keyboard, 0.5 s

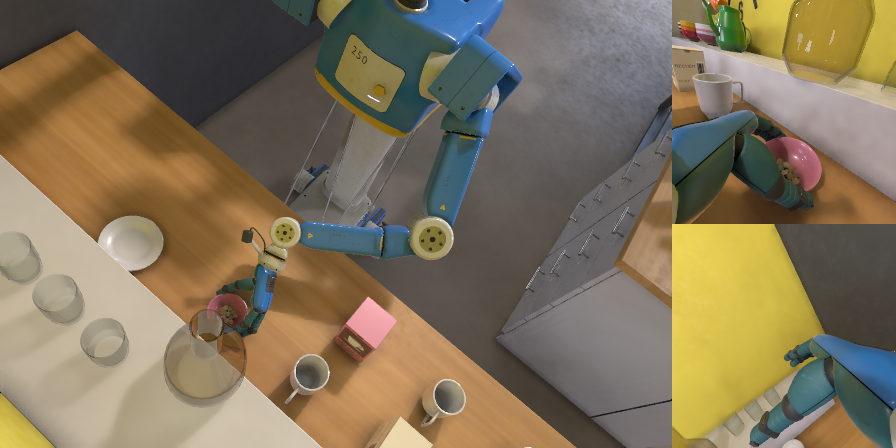R -176 670 825, 12 29 -95, -99 -8 -15, 96, tips 15 -12 123, 21 106 124, 4 106 125. L 15 1140 369, -71 64 -30, -39 0 92, 81, tips 15 2 125, 21 -96 126, 4 -93 125. Camera 1175, 20 86 47, 97 -22 0

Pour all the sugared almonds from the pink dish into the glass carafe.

L> d14 r40 w15 e2 x15
